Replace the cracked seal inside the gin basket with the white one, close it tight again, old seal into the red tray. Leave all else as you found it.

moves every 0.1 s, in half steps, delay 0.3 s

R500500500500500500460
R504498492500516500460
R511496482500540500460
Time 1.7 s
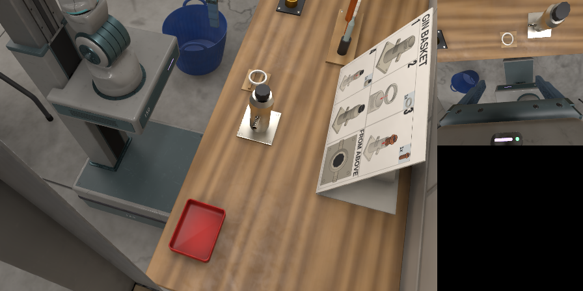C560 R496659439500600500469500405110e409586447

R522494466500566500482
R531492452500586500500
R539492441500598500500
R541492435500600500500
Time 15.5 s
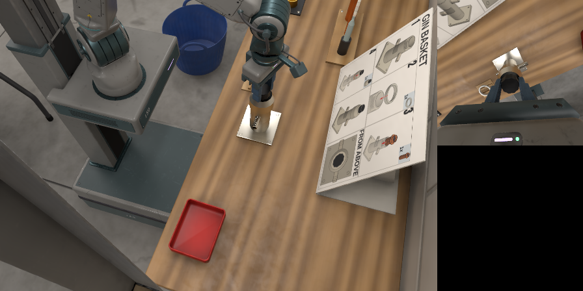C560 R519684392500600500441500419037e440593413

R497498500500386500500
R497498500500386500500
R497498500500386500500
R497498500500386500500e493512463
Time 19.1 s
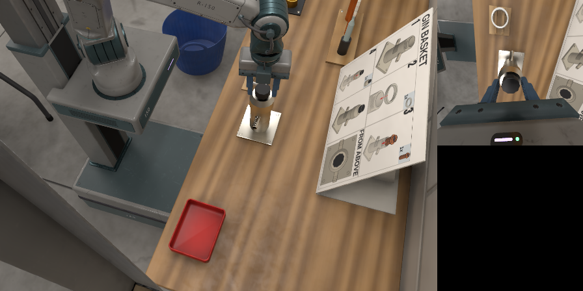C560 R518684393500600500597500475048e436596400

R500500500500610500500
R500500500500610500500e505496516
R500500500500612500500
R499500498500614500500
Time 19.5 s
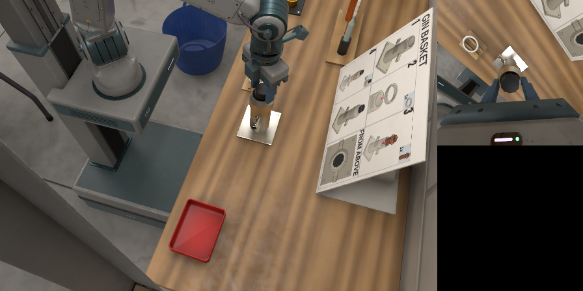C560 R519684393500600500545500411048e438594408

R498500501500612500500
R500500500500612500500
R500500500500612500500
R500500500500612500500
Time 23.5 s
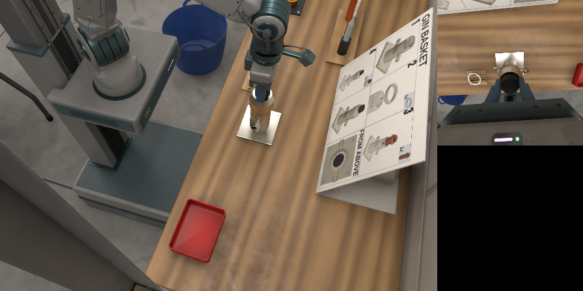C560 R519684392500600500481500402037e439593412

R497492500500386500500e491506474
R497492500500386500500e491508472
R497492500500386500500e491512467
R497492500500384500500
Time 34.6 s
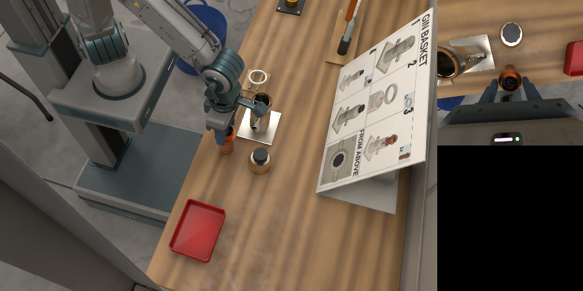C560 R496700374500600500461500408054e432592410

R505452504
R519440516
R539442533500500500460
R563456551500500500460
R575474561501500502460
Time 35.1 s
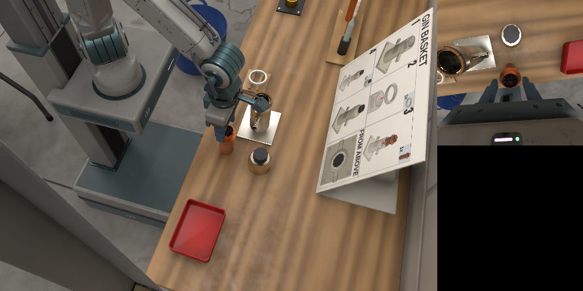C560 R496695374500600500461500408054e430591413

R579494563501500502487
R568512554
R543526538
R522530519
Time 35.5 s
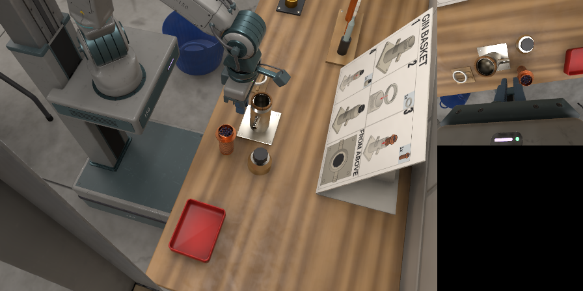C560 R508685384499600500461499408013e434591415

R508526507
R501518502
R499512498
R499508498500500497517
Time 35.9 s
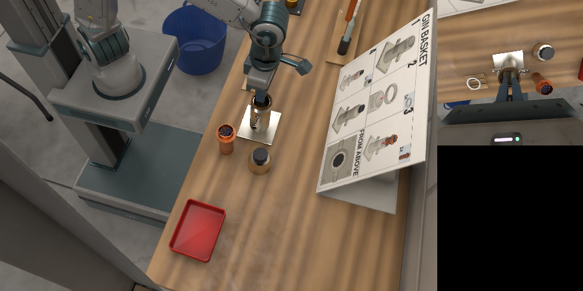C560 R519689392499600500461499408007e441594411

hold
R498500501500500500500
hold
R500500500
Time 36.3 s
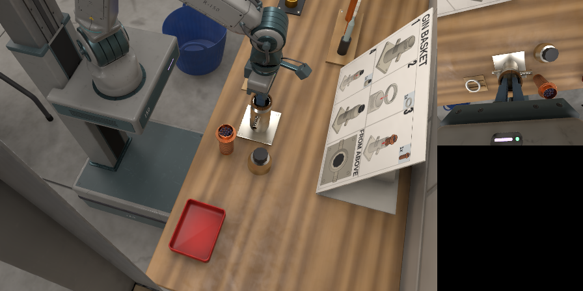C560 R519692392500600500461500408021e442594411

hold
hold
R498486497
R496474491
R486472471
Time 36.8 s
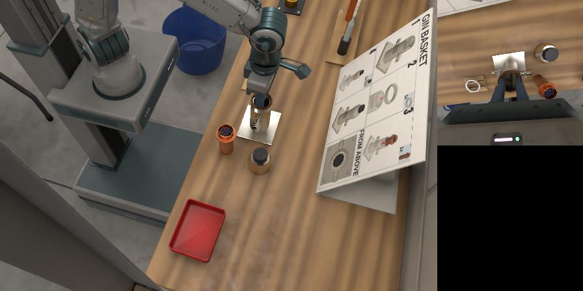C560 R519692392500600500461500408021e442594411

R472480446
R461494424e476498481
R454506412
R452514406
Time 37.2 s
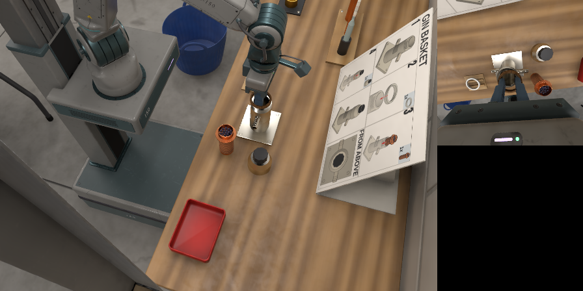C560 R518688390500600500461500408021e440593412

R453518407
R452520409
R451520407
R451520407
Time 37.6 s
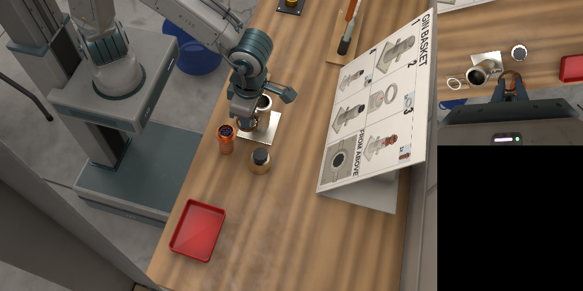C560 R508689372500600500461500408021e435594407

R451520407
R452520406
R452520406e485526449
R453524410e482530446
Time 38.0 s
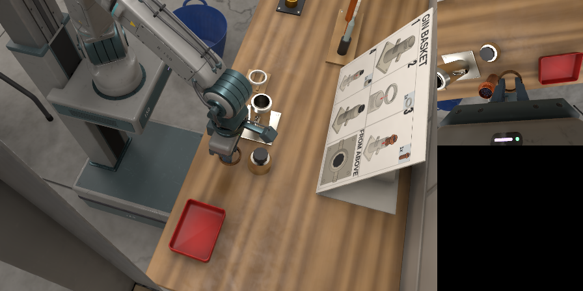C560 R497693352500600500461500408021e433596399

R454530412
R459542421
R467552435
R477550460
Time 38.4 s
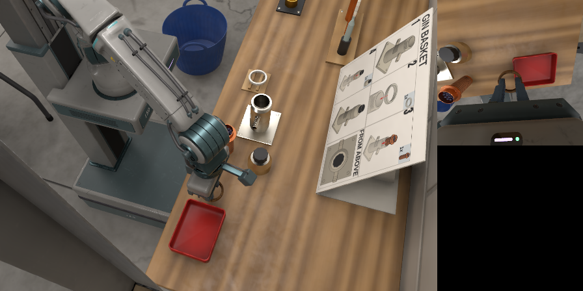C560 R486698332500600500461500408021e429602388

R490538483
R496522495
hold
hold
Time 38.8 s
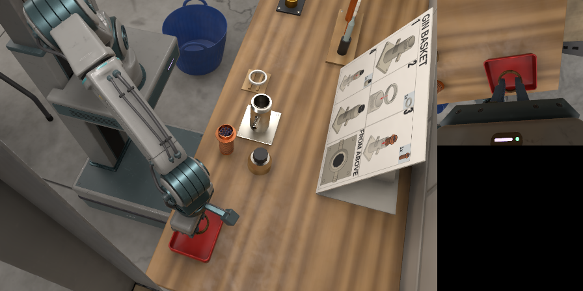C560 R478708318500600500461500408021e428609378

hold
hold
R498520501
R498538501
R500540500
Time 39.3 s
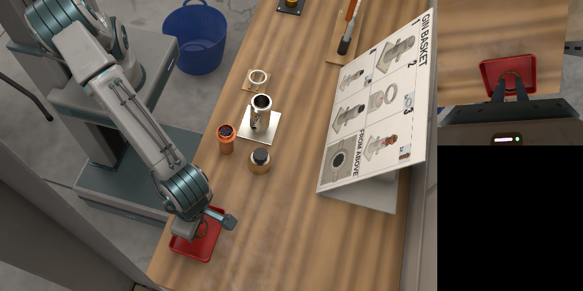C560 R478711317500600500461500408021e428610377

R500528500
R500518500
R500512500
hold
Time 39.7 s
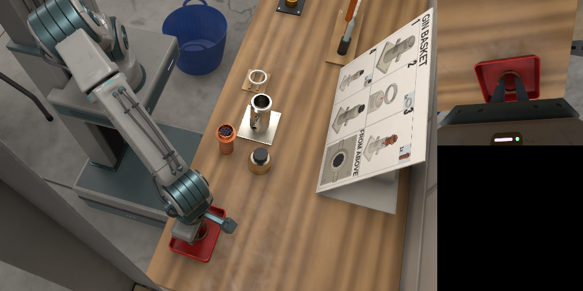C560 R478717317500600500461500408021e429612375

hold
R500500500500500500490
R500500500500500500490
R500500500500500500492
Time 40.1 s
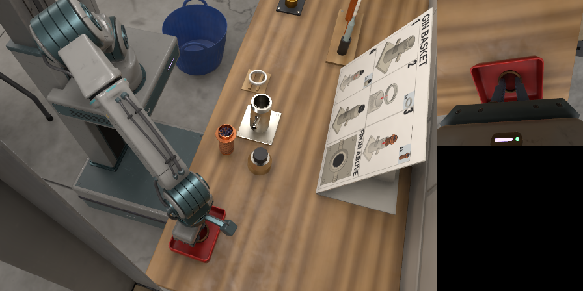C560 R478720317500600500461500408021e430613374

hold
hold
hold
R501476502500498500500
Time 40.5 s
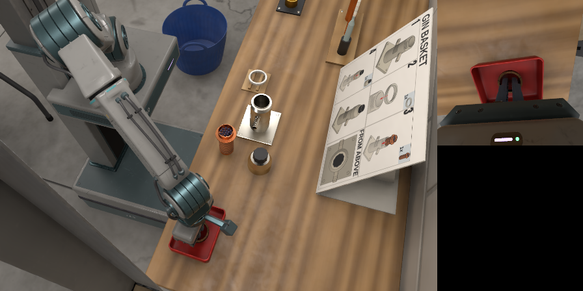C560 R478720317500600500461500408008e430613374

R502446503
R504416512500498500500
R507400522500496500500
R511398539500496500500
R517408557500496500500e487458557
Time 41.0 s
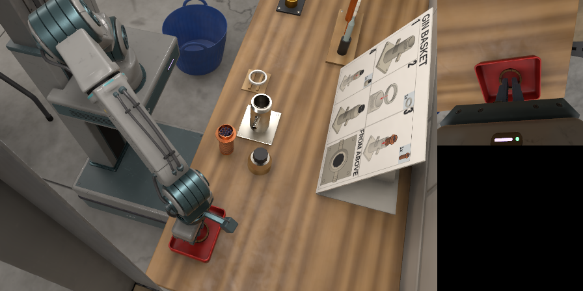C560 R478714318500600500462500408008e429611376

R526424575
R531438584501496502500
R534454597501496502500
R536470603500496500500
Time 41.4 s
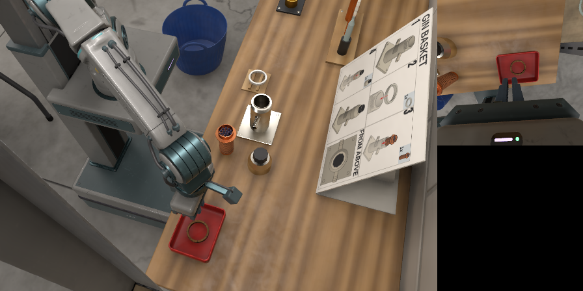C560 R481693326500600500464500407008e427601388

R536482605
R537490607503496500500
R537496607503496500500
R536500605500496500500
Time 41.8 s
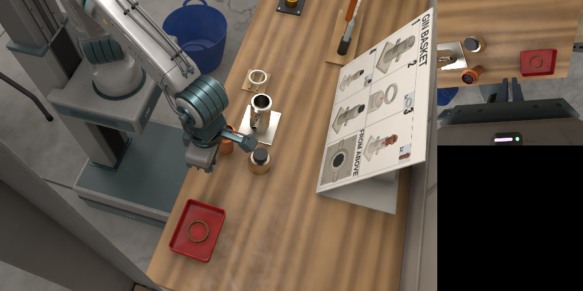C560 R488683346500600499467499406008e427594403

R536504605500496500500
R536508608
R536512608502496499500
R536516608
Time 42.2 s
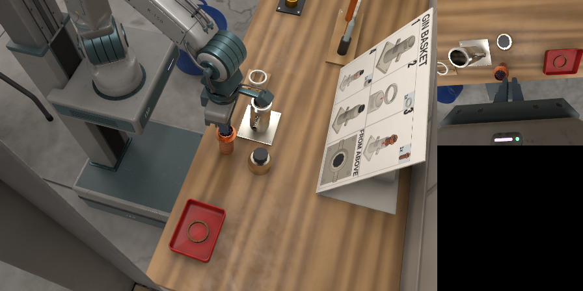C560 R497681369500600500469499405008e428590414

R536520605500496500500e512500506
R535524604500496500500
R535530601502496499500
R535538601502496499500
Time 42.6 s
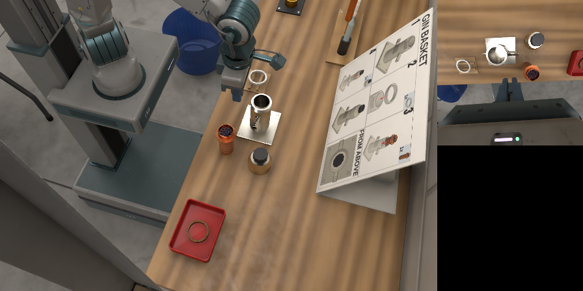C560 R505684392500600500472500404008e430589421

R533550595501496502500
R529560586
R525572571502496499500
R518578554
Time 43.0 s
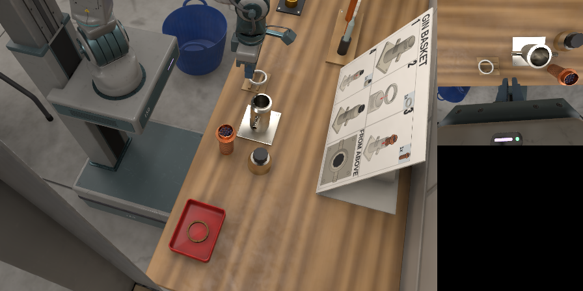C560 R513691414500600499475499403008e436590420

R511568532
R505550514500498500500
R500526503
hold
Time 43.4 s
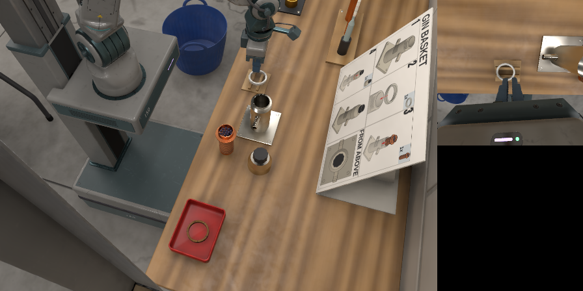C560 R519706430499600500477500403008e449595417

hold
hold
R503508498
R506518498
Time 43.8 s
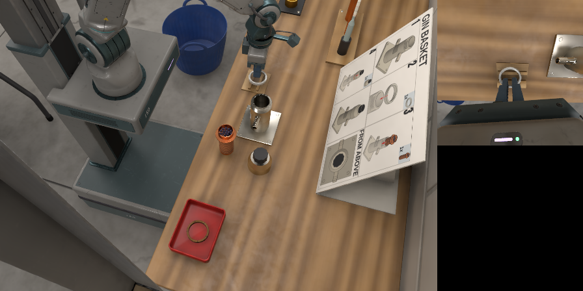C560 R520713432499600500478500403008e454597415

R504518499
R500512500
R500508500
R500506500500500500516
